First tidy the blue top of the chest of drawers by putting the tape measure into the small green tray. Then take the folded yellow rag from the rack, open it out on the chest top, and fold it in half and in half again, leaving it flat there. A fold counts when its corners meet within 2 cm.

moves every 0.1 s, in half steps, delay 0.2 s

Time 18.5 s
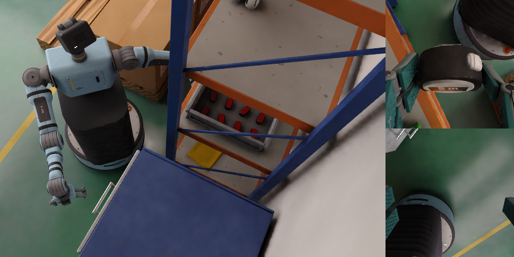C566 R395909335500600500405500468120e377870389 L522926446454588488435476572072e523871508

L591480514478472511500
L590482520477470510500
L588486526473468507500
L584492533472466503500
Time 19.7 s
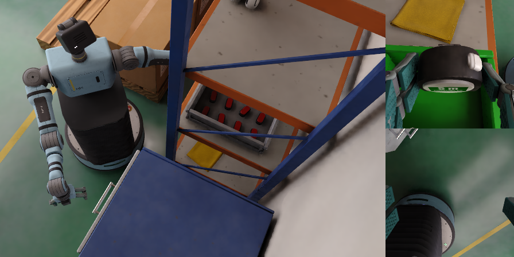C566 R395909335500600500405500468120e377870389 L564922462470564429406496535072e523871507

hold
L508514494501496498500
L513532489502490494500
L513544489502488494500
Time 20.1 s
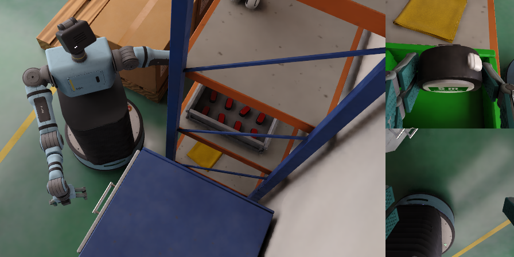C566 R395909335500600500405500468120e377870389 L565923462471564429406495534072e523871507

L512546495503488495500
L509546498503488495500
L504544499503490495500
L502528501
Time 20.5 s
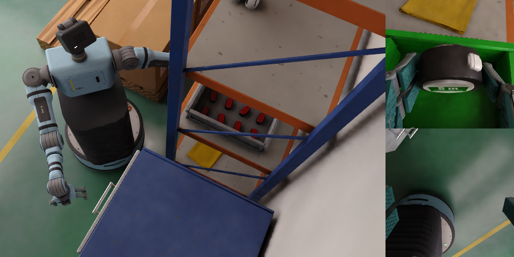C566 R395909335500600500405500468120e377870389 L567932460479566428404498527072e522875505

hold
hold
hold
hold
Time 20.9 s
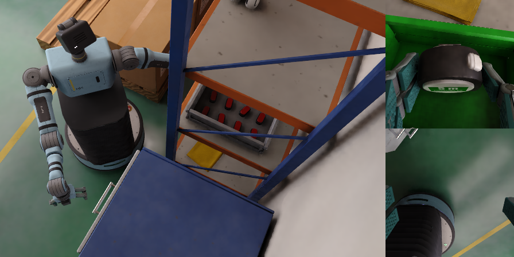C566 R395909335500600500405500468120e377870389 L568937459482567428403500523072e521878505

hold
L500500500
L500502500
L500504500
L500506500
L500506500
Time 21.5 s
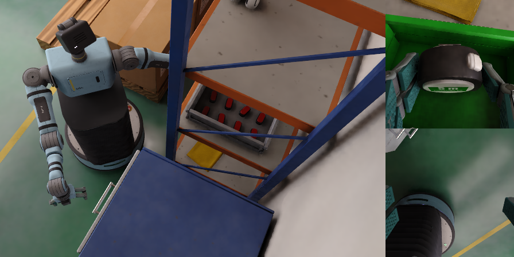C566 R395909335500600500405500468120e377870389 L568937459482567428403499523072e521879504

L500498500
hold
hold
L498498501
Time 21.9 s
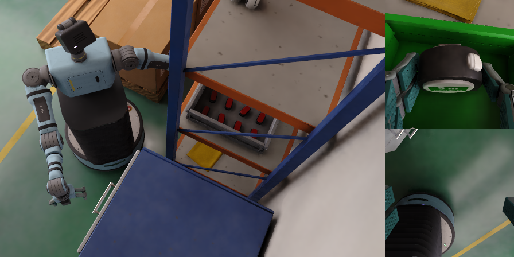C566 R395909335500600500405500468120e377870389 L568937459482567428403500524072e521879503

hold
hold
L500500500500500500518
hold
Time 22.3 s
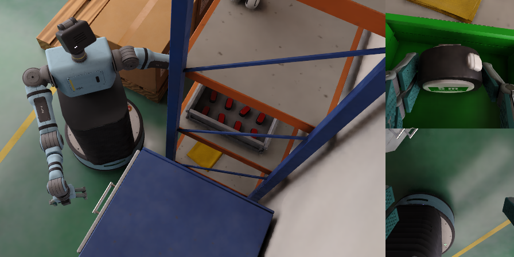C566 R395909335500600500405500468120e377870389 L568937459482567428403500523072e521879504

hold
hold
hold
hold
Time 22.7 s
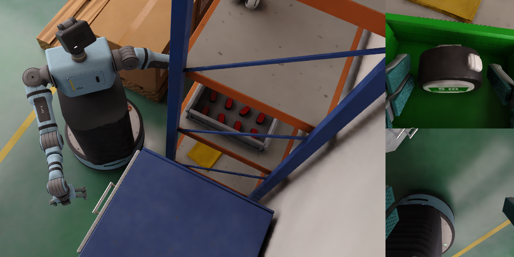C566 R395909335500600500405500468120e377870389 L568937459482567428403500523090e521879504

L500498500
L500486500500502500500
L498472501499504502500
L498452501497508503500
L495438503497512505500
L495436503497512505500
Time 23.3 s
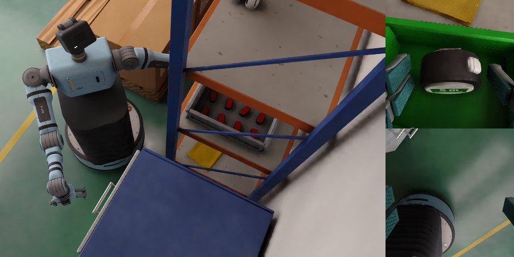C566 R395909335500600500405500468120e377870389 L568935460481567428403499525090e521877505

L493450504497512505500e511478476
L493466502497508505500e509486473
L492480500497506503500e506494479
L494492498499504502500
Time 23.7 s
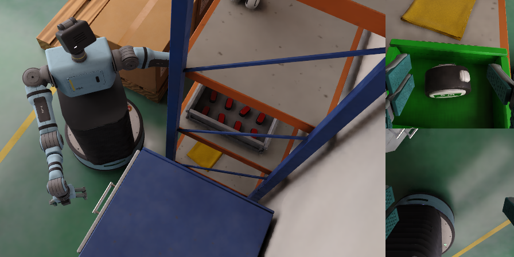C566 R395909335500600500405500468120e377870389 L567922461473564428406497533090e524871501

hold
hold
hold
L496494493502508494500
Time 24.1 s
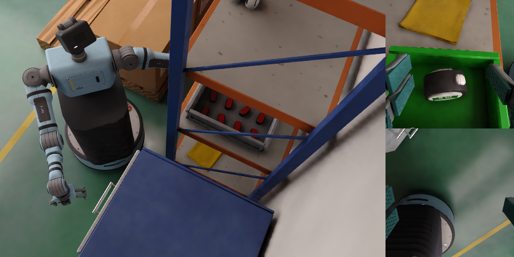C566 R395909335500600500405500468120e377870389 L566921460471564429406496534090e524871500

L493490481505518489494
L486488467509532482500
L482490458515542475476
L479498455518546472500
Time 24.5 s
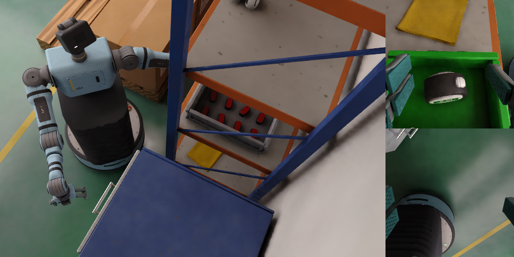C566 R395909335500600500405500468120e377870389 L565920458468567433409500542086e525870500

L480508457519544470471
L478516457519544470500
L480520457521544468472
L481524455521542468500
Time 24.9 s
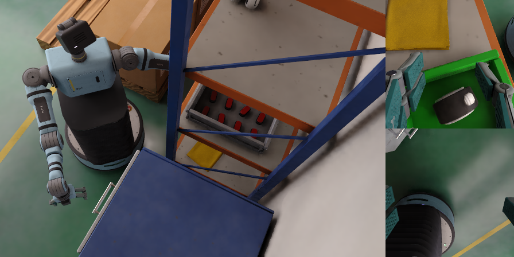C566 R395909335500600500405500468120e377870389 L562920450465580451426508567057e525871496

L481526455521542468482
L480526457521542466500
L480526457520542466500
L478524457520540466500
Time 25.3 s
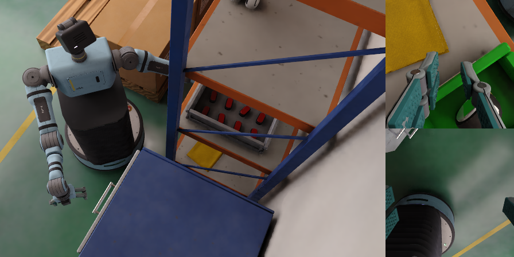C566 R395909335500600500405500468120e377870389 L557925441473593475452509587022e523877488

L480522457519538468500
L484516467516528473500
L487510478511518482500
L492504490505510491500
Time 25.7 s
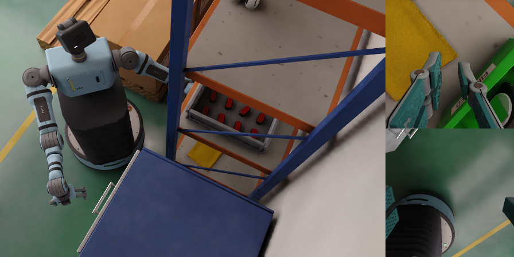C566 R395909335500600500405500468120e377870389 L553930431494600496484503599021e517887476

hold
hold
L505512497
L506524493
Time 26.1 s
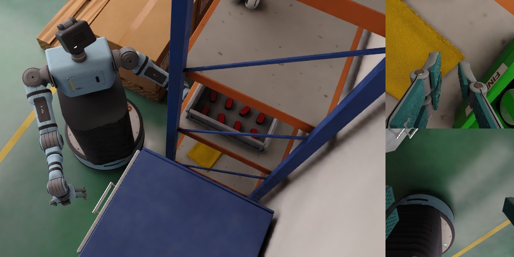C566 R395909335500600500405500468120e377870389 L552931429501600500490500600021e515889475

L506530491
L507528489500502500500
L508528492
L508526492
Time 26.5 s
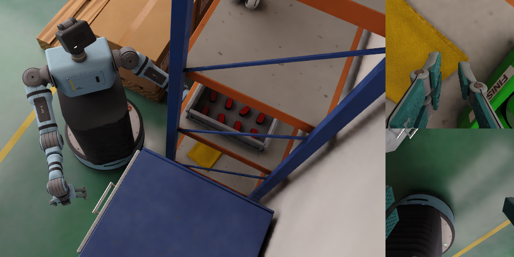C566 R395909335500600500405500468120e377870389 L553935428500600500490500600021e514889473

L505516495
L501506498
hold
L500500500
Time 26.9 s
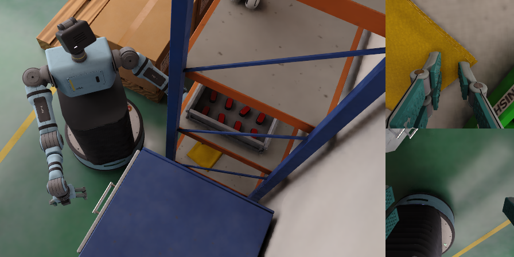C566 R395909335500600500405500468120e377870389 L554940426499600500491500600021e513890469

hold
L500502500
L500504500
L500506500
L500506500
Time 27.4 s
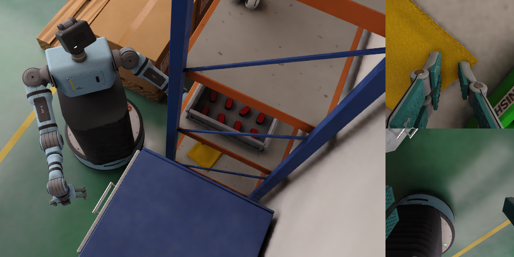C566 R395909335500600500405500468120e377870389 L554941426500600500491500600021e513890470

L500506500
L500506500
L498506499
L500498500
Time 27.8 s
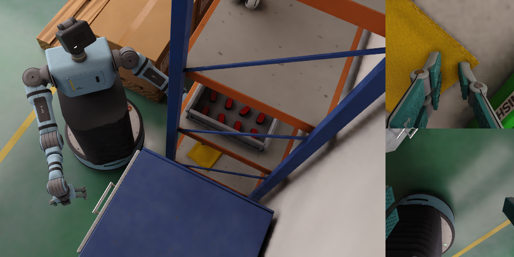C566 R395909335500600500405500468120e377870389 L555942426500600500491500600021e513890469

L500498500
hold
hold
hold
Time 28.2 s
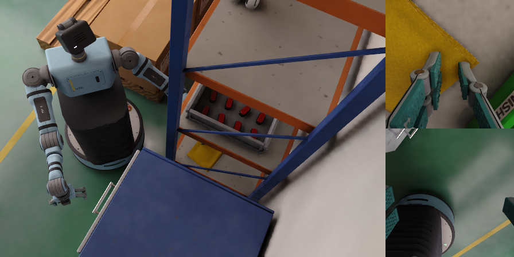C566 R395909335500600500405500468120e377870389 L555942426500600500491500600021e513890469

hold
hold
L500502500
L500502500501502498491
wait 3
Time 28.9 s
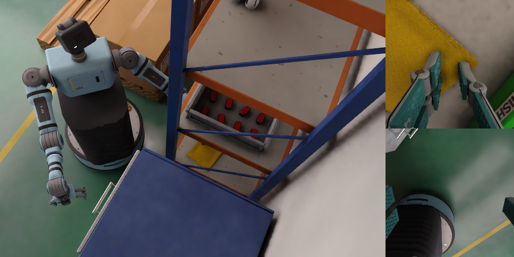C566 R395909335500600500405500468120e377870389 L554942426501600500492500600016e513890469

hold
L500502500
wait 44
L500500500500500500496
hold
L500502500
hold
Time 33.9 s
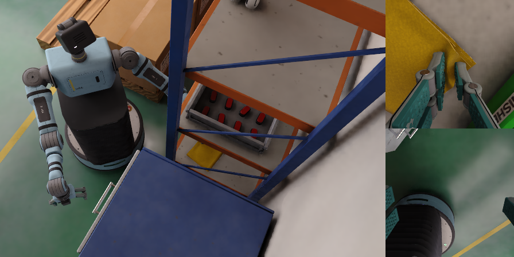C566 R395909335500600500405500468120e377870389 L555942426501600500492500600006e513890469

hold
hold
hold
hold
L500502500
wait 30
L500500500
hold
L500502500
hold
hold
hold
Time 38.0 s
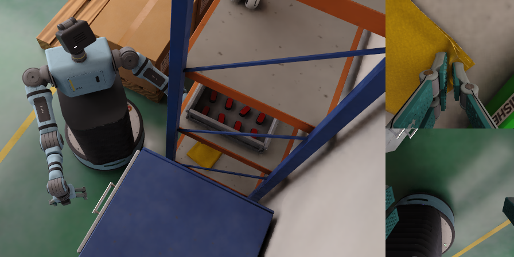C566 R395909335500600500405500468120e377870389 L554942426501600500492500600006e513890469

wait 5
L500500500500500500495
L500502500
hold
hold
L500500500
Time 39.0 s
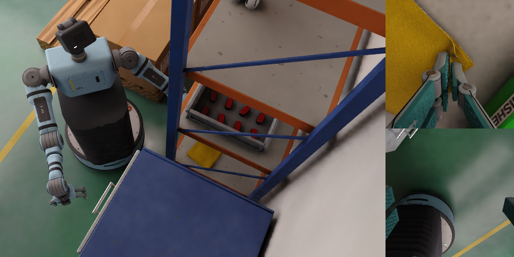C566 R395909335500600500405500468120e377870389 L554942426501600500492500600002e513890469

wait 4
L500502500
hold
hold
L496476501
L492452500
L484438500499500502500
L480444499
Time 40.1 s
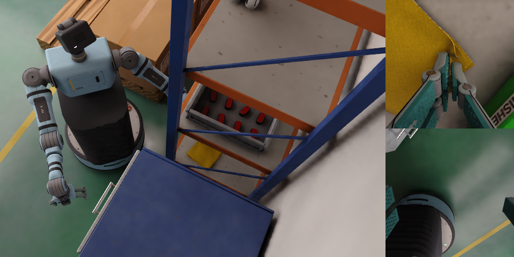C566 R395909335500600500405500468120e377870389 L554939426502600500492500600002e513890471

L484464498
hold
L500498500
hold
